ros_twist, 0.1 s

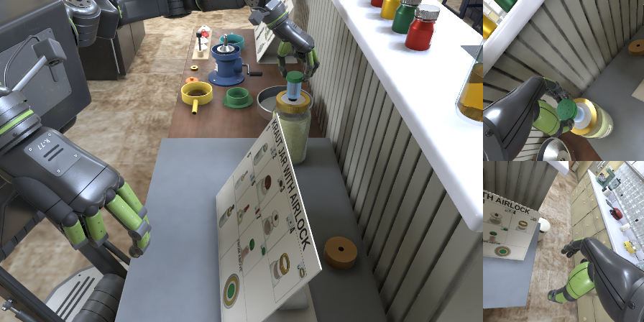R 425 -268 1195, 0 0 -100, 100 -5 0, 80, tips 15 -1 124, 24 94 126, 6 94 125, -10 40 66, -21 39 59. L 523 421 1074, 1 0 -100, -100 0 -1, 38, tips 14 -20 124, 24 -73 125, 6 -73 125, -10 -43 57, -21 -42 52. Base. Camera 665 -491 1540, -23 73 -64, 95 31 0

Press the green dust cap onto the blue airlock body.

right_twist: {linear: {x: 0.000, y: 0.000, z: 0.000}, angular: {x: 0.00, y: 0.00, z: 0.00}}
right_gripper: {position: 0.080}
right_thumb: {thumb_x: 0.000, thumb_y: 0.000, thumb_z: 0.000}
right_index: {index_x: 0.000, index_y: 0.000, index_z: 0.000}
right_middle: {middle_x: 0.000, middle_y: 0.000, middle_z: 0.000}
right_ring: {ring_x: 0.000, ring_y: 0.000, ring_z: 0.000}
right_little: {little_x: 0.000, little_y: 0.000, little_z: 0.000}
left_twist: {linear: {x: 0.002, y: -0.004, z: -0.007}, angular: {x: 0.00, y: 0.00, z: 0.00}}
left_gripper: {position: 0.023}
left_thumb: {thumb_x: 0.000, thumb_y: 0.000, thumb_z: 0.000}
left_index: {index_x: 0.000, index_y: 0.000, index_z: 0.000}
left_middle: {middle_x: 0.000, middle_y: 0.000, middle_z: 0.000}
left_ring: {ring_x: 0.000, ring_y: 0.000, ring_z: 0.000}
left_little: {little_x: 0.000, little_y: 0.000, little_z: 0.000}
cmd_vel: {linear: {x: 0.000, y: 0.000}, angular: {z: 0.00}}
